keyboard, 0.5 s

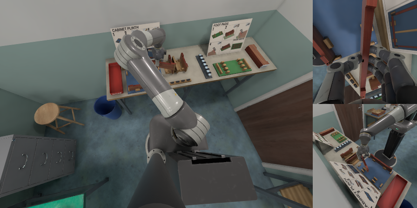R 20 741 712, 4 99 16, 20 -16 97, 11, tips 0 -18 175, 30 17 178, 0 17 178, -30 16 178. Base. Camera 904, 0 93 37, 100 0 0

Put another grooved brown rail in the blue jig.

> a115 f7 w18 q18 x11 index 0 -1 -1 middle 0 -1 -1 ring 0 1 0
